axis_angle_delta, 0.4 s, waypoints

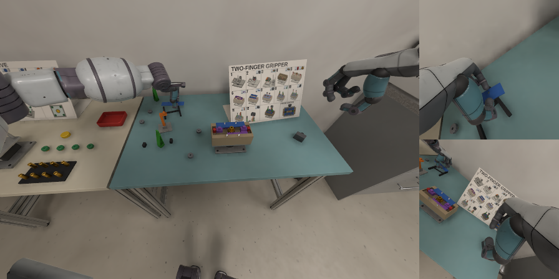R 614 -298 300, 0 0 -100, 90 43 0, 13, tips 24 34 133, 26 82 135, 9 54 93. L 845 334 53, 0 1 -100, -98 -20 0, 13, tips 25 -34 134, 26 -80 136, 8 -55 79. Base. Head 11 51. Camera 202 14 560, 62 12 -77, 18 -98 0

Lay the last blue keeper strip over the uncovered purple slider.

right position: 0.1 0.0 0.0; gripper: 1.4; thumb: 0.0 0.0 0.0; index: -0.1 0.1 0.0; middle: 0.0 0.0 0.0
left position: -3.4 -4.9 2.0; rotation: -0.01 -0.01 -1.00 26.1; gripper: 0.0; thumb: 0.0 -0.7 -0.3; index: 0.1 0.7 -0.3; middle: 0.0 0.0 0.0
base: 0.0 0.0 0.0
